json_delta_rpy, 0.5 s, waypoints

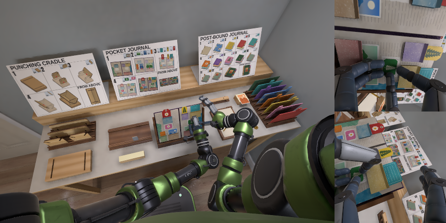R 493 -259 1020, 75 63 -20, 43 -24 87, 126, tips 0 -76 145, 12 73 147, -12 73 147. L 470 -220 949, 90 6 -43, 43 2 90, 23, tips 0 21 130, 12 -20 130, -12 -19 131. Base. Camera 99 -15 1704, 52 -9 -85, -18 -98 0

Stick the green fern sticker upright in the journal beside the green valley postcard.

{"right": {"position": {"x": 3.6, "y": 0.5, "z": 1.3}, "rotation": {"roll": -0.2, "pitch": -0.9, "yaw": -0.3}, "grip": 0.92, "thumb": {"thumb_x": 0.0, "thumb_y": 4.0, "thumb_z": 2.0}, "index": {"index_x": 0.0, "index_y": 0.5, "index_z": 0.4}, "middle": {"middle_x": 0.0, "middle_y": 0.5, "middle_z": 0.4}}, "left": {"position": {"x": -3.5, "y": -0.2, "z": 0.7}, "rotation": {"roll": 0.0, "pitch": 0.0, "yaw": -0.1}, "grip": 0.19, "thumb": {"thumb_x": 0.0, "thumb_y": 0.1, "thumb_z": -0.1}, "index": {"index_x": 0.0, "index_y": 0.4, "index_z": 0.1}, "middle": {"middle_x": 0.0, "middle_y": -0.6, "middle_z": -0.5}}, "base": {"forward": 0.1, "left": -0.1, "turn_left": 0.0}}
